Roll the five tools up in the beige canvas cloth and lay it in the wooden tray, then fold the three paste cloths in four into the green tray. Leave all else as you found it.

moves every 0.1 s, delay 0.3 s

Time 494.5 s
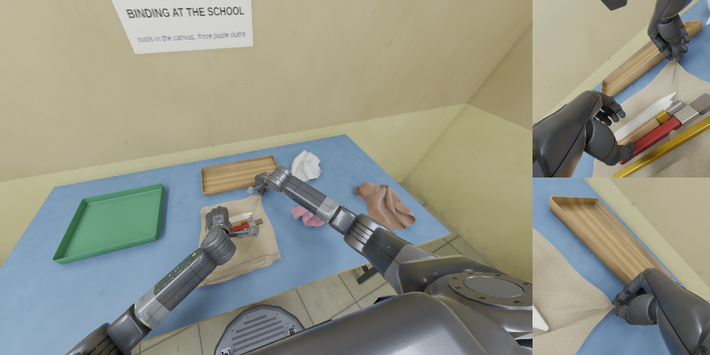C546 R493661376501600504453497588000t515542625i522551626m504547626r488547622l472549609e565613299 L459659334492596528527529408045t516483624i521423625m504423626r487423622l473421609e414625241

L492499497
L493500497
L494500498
L496500498t498501500
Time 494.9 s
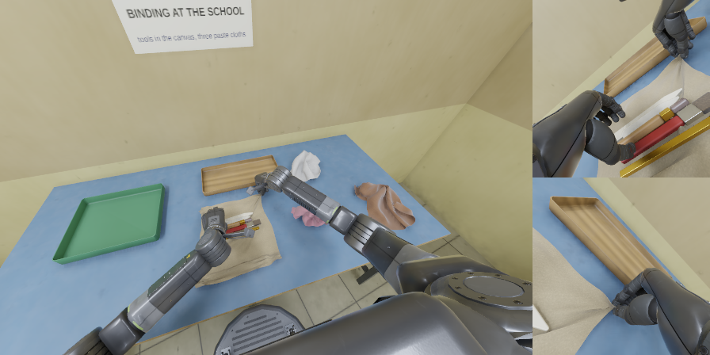C546 R493661376501600504453497588000t515542625i522551626m504547626r488547622l472549609e565613299 L456658333492596528527529408045t516484625i521423625m504423626r487423622l473421609e411625240

hold
hold
hold
hold
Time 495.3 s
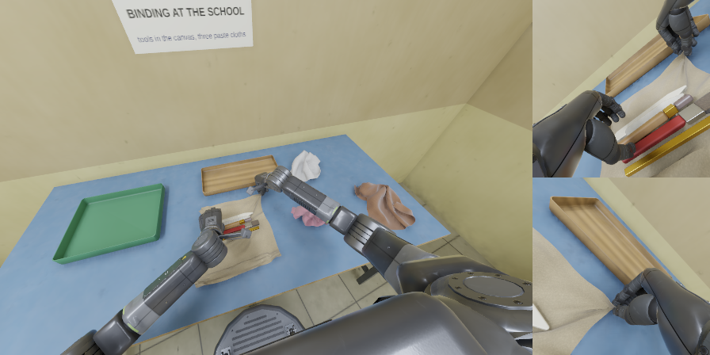C546 R493661376501600504453497588000t515542625i522551626m504547626r488547622l472549609e565613299 L455659332492596528527529408045t515483625i521423625m504423626r487423622l473421609e410625239

hold
hold
hold
hold
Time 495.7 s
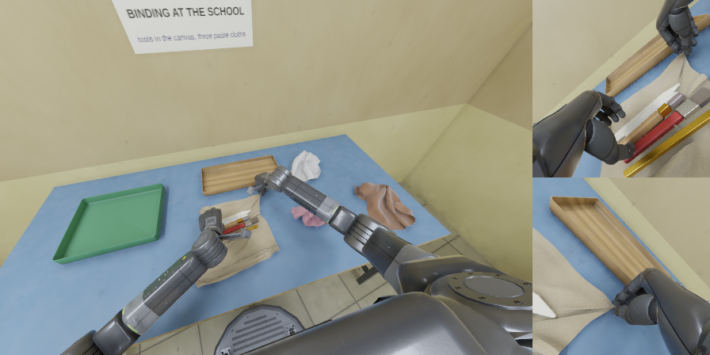C546 R493661376501600504453497588000t515542625i522551626m504547626r488547622l472549609e565613299 L455659332492596528527529408045t515483625i521423625m504423626r487423622l473421609e410625239

hold
Lt500502500
hold
hold
